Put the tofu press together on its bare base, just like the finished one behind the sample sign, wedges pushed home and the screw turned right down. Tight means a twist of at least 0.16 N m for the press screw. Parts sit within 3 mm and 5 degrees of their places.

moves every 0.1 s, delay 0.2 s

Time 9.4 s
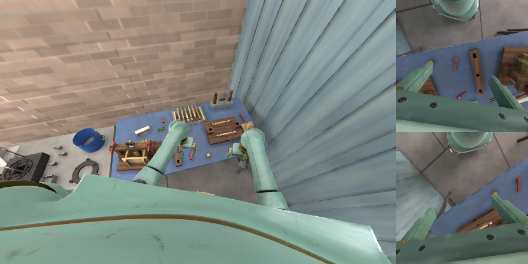C557 R556670315498600501401498517110e559612243 L480675329499600502401499517110e453612263

hold
R501501499500497500500 L498500500500503500500
R502502498500492500500 L494499499500508500500
R504504497500484500500 L488499499500516500500
R505507496500476500500 L482500499500524500500
R506509495500470500500 L478500499500530500500
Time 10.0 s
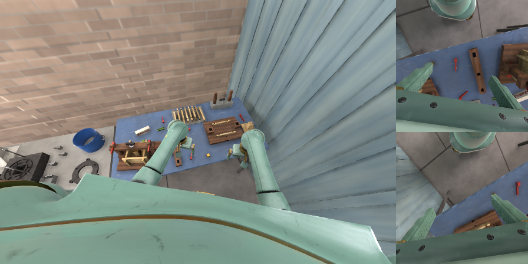C557 R557671315498600500400498508110e560612243 L478675329499600502403499526110e452612263

R507509495500467500500 L476500499500533500500
R508509495500466500500 L476500499500534500500
R508510495500466500500 L476500498500534500500
R508510494500466501500 L476499498500534500500
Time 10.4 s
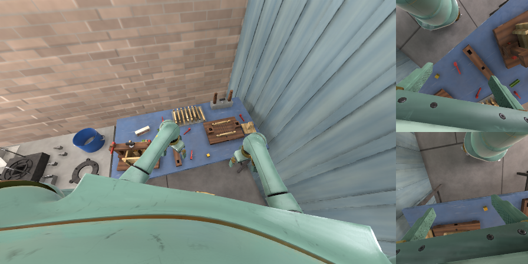C557 R560675313498600499408498462110e568612242 L468675329500600502426498567110e441612263

R508510494500466501500 L475499499499534500500
R507509495500468500500 L477500499499531500500
R507508496500473500500 L480500499500527500500
R506507496500479500500 L484500499500522500500
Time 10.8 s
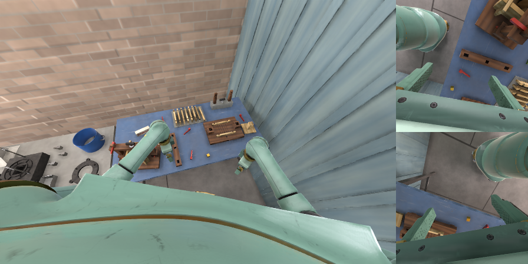C557 R563679311499600498439498420110e578611241 L457675329501600502469499595110e427611264

R504504497501485500500 L489500500500516499500
R502502499501491501500 L494499500500509500500
L498499499
hold
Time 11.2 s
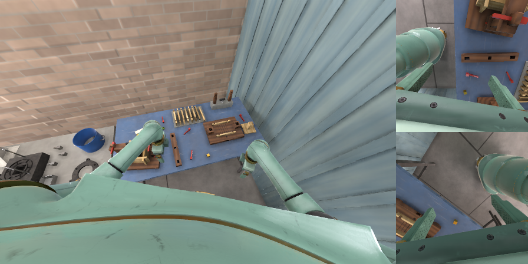C557 R565682309499600498465498406110e583609241 L451675329502600501499499600110e419608265

hold
R500499499
L500500500
hold
Re501504501 Le499503500
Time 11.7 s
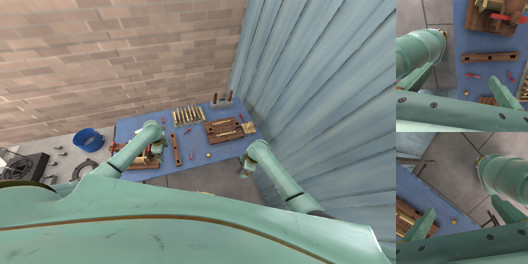C557 R566682309499600499466498406110e584609241 L451675329501600501500499600110e418608265

L500499500
Re501507500 Le498507500
R499499500e501508500 Le498508500
Re501509499 Le498509499
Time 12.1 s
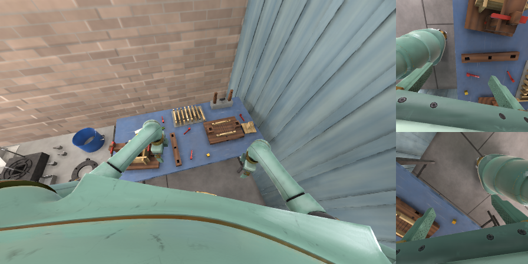C557 R566681309499600499466498406110e584609241 L451674329502600501500499600110e418608265

R500499500e501509499 Le498509500
Re501511499 Le498511500
Re501512499 Le499512500
Re501513500 Le499512500
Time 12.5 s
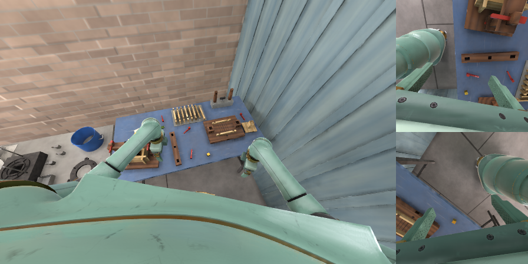C557 R565677309499600499466498406110e585609240 L451670329501600501500499600110e417608265

Re501514500 Le498513501
Re502515500 Le498514501
Re502516500 Le499515501
Re501517501 L500499500e499516502
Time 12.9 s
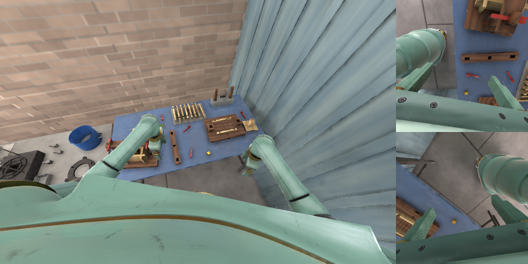C557 R565671309499600499466498406110e585609239 L451664329501600501500499600110e416607265

Re501518501 Le498517503
Re500518502 Le498517503
Re500519502 Le498517504
Re500519503 Le498518505
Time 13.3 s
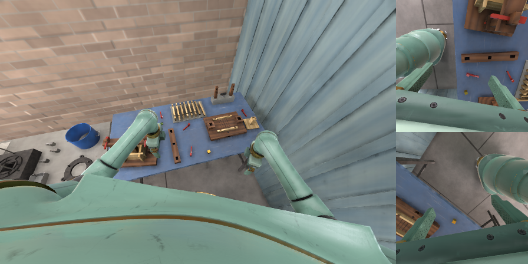C557 R565662309499600499466498406110e586610239 L451656329502600501500499600110e415608266

Re500520504 Le498518506
R500499500e500520504 Le497517506
Re499519505 Le496516508
Re500519505 Le495515509
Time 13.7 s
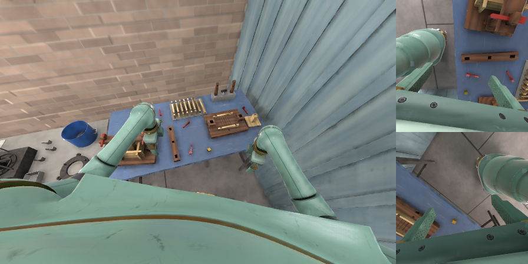C557 R565655309499600499466498406110e586609239 L451648329501600502500498600110e414606267

Re500519506 Le493513510
Re501518507 Le491511511
Re502517508 Le489509513
Re504517508 Le486507514
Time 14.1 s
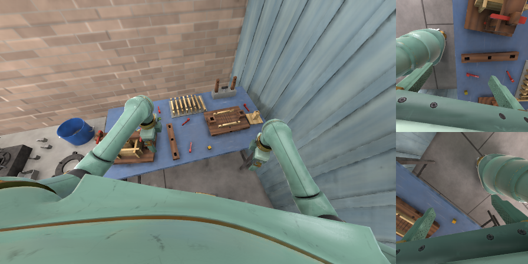C557 R565645309499600499466498406110e586608241 L451639328501600502500498600110e412604271

Re509515510 Le485505515
Re514512512 Le485504516
R500500500e520508514 Le485503516
Re524504515 Le486502516
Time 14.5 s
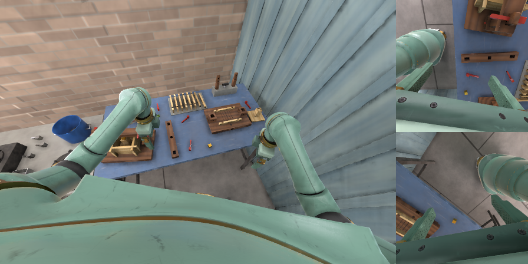C557 R565636308499600499466499406110e589607243 L451630328501600502500498600110e406598276

Re524502515 Le487501515
Re523501515 Le488501514
Re522501515 Le490502514
Re520500515 Le490502514
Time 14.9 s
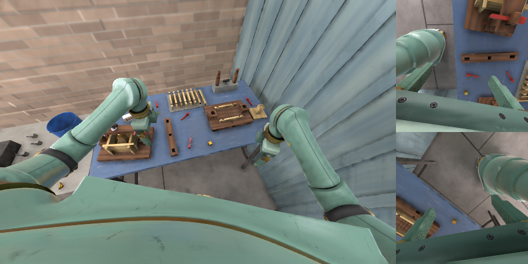C557 R565627307499600499466499406110e598600248 L451621327501600502500498600110e400590282

Re518500515 Le491501513
Re516500514 Le492501512
Re514500514 Le493501512
Re513500513 Le493501511
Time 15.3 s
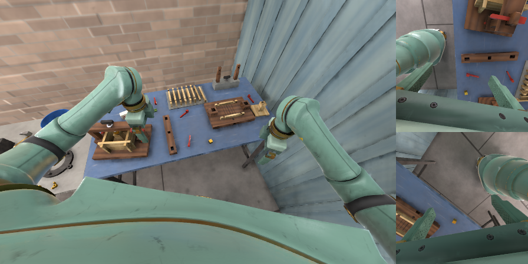C557 R565618306499600499466499406110e607592254 L451612326501600502500498600110e395582287

Re512501513 Le494502511
R500500499e511501513 Le495502511
Re511500513 Le495502510
R500500500e509500513 Le495502510
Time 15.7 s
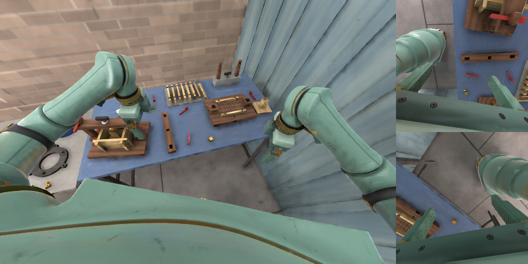C557 R565609305499600499466499406110e613583258 L450603324501600502500499600110e392573291

Re508501512 Le496502509
Re506501510 Le497502507
Re505500508 L500500500e498502506
Re504501507 L500501499e498502505
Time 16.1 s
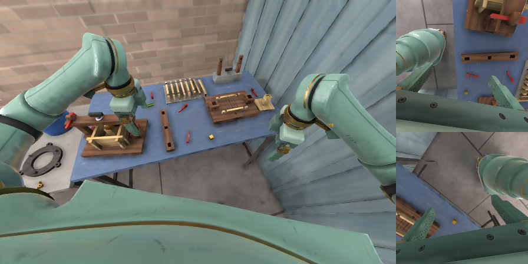C557 R564601303499600499466498406110e617574261 L450594322501600501500499600110e390565294

R500501499e503501506 Le498502504
Re503501506 Le499501504
hold
Re502500504 Le499502503
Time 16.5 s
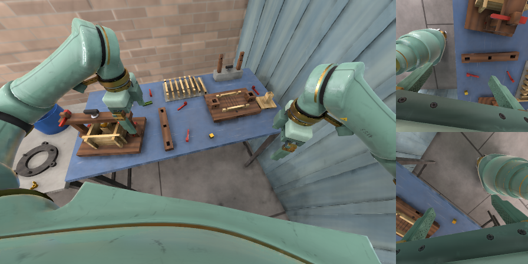C557 R564595301499600499466498406110e619569263 L450588321501600501500499600110e389560295

hold
Re501501504 Le499502502
R500500500
hold
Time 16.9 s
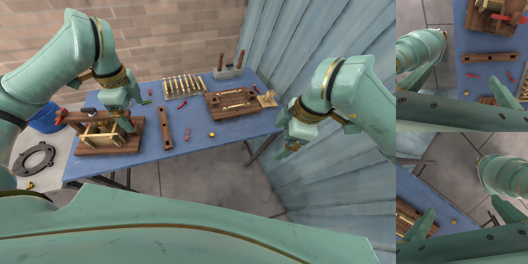C557 R564592300499600499466498406110e620566263 L450585320501600501500499600110e388557295

hold
hold
hold
hold
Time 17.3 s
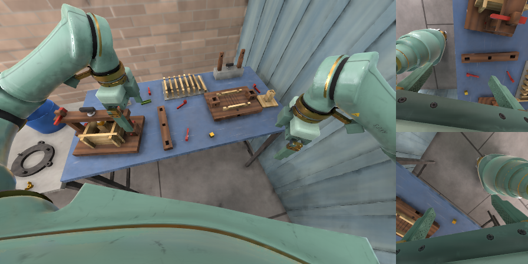C557 R564591300499600499466498406110e620565264 L450584320501600501500499600110e388556295

B501500500
B503500499
B505500498
B508499497
B510499497
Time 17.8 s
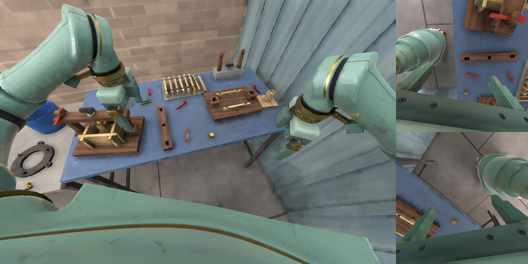C557 R564591300499600499466498406110e620565264 L450584320501600501500499600110e388557295

B512499496
B515499495
B517499495
B519498494
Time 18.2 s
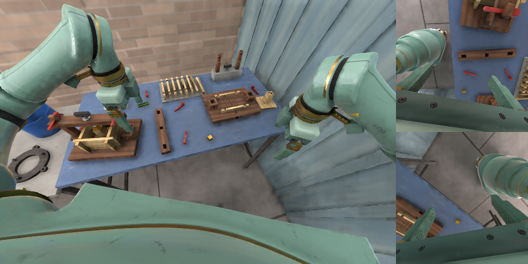C557 R564591300499600499466498406110e620565263 L450584320501600501500499600110e388557294

B520498494
B522498493
B524498492
B525498492
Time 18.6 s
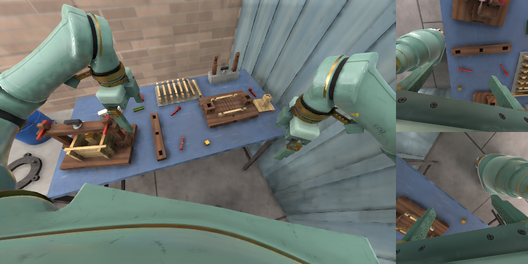C557 R564591300499600499466498406110e619565263 L450584320501600501500499600110e387557294

B527498492
B528498491
B528498491
B529497491
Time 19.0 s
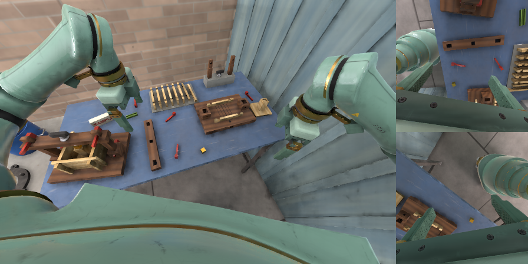C557 R564591300499600499466498406110e619565263 L450584320501600501500499600110e387557293

B530497490
B531498490
B530498491
B530497491
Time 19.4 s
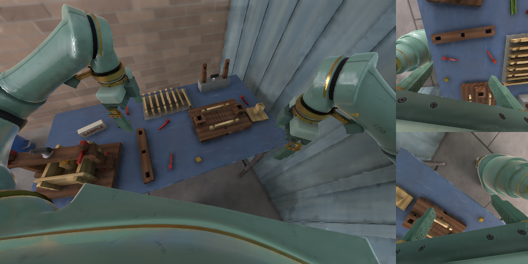C557 R564591300499600499466498406110e619565262 L450584320501600501500499600110e387557293

B530497490
B529498490
B528498491
B527498492
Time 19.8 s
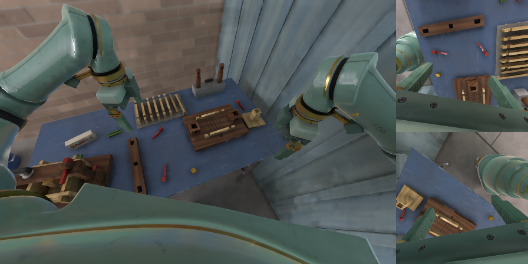C557 R564591300499600499466498406110e619565262 L450584320501600501500499600110e387557293

B527498492
B526498492
B524498492
B522498493
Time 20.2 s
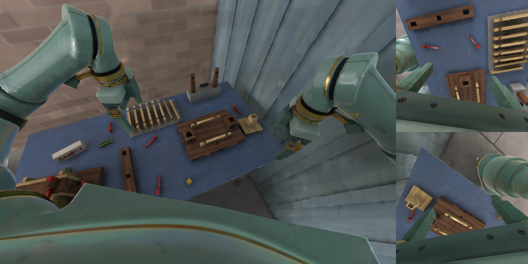C557 R564591300499600499466498406110e619565263 L450584320501600501500499600110e387557294

B520498493
B518498494
B517499495
B515499495
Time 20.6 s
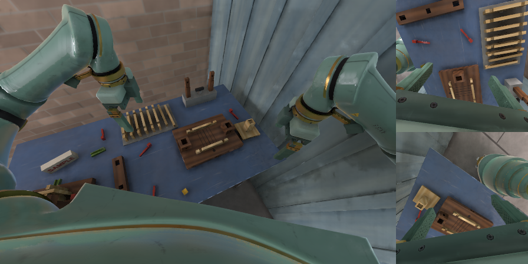C557 R564591300499600499466498406110e619565263 L450584320501600501500499600110e387557294

B512499496
B510499497
B508499498
B505500498
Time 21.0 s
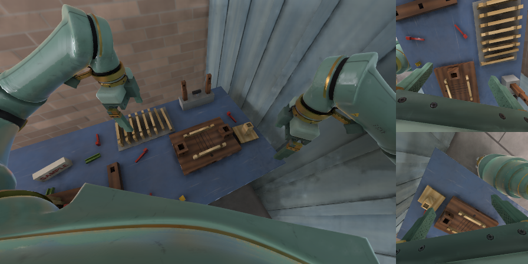C557 R564591300499600498466498406110e620565263 L450584320501600501500499600110e388557294

hold
hold
hold
hold
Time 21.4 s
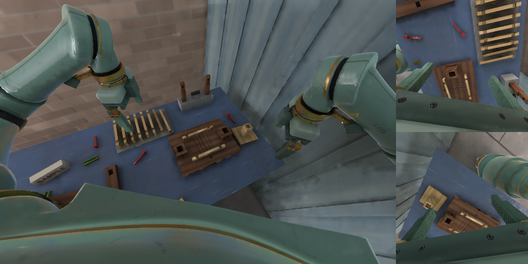C557 R564591300499600498466498406110e620565263 L450584320501600501500499600110e388557295

hold
L500500500
hold
hold
hold
